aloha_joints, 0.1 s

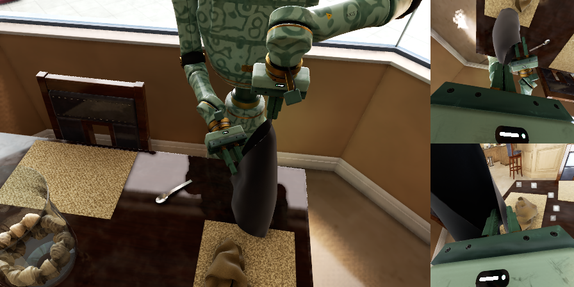R joints 3 -4 -21 96 24 -27 -16, 515 -11 1000, 85 47 -24, 49 -87 3, 19. L joints 106 12 -101 72 145 -110 92, 496 52 1199, -9 1 -100, -3 -100 -1, 2. Torso joints 468. Camera 1027 -29 1670, -66 -6 -75, -11 99 2
[1.847, 0.209, -1.761, 1.253, 2.523, -1.912, 1.600, 0.02, 0.058, -0.063, -0.366, 1.673, 0.417, -0.471, -0.274, 0.18, 0.468]

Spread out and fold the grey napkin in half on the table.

[1.847, 0.209, -1.762, 1.253, 2.524, -1.912, 1.602, 0.00, 0.061, -0.035, -0.385, 1.608, 0.417, -0.388, -0.298, 0.14, 0.468]
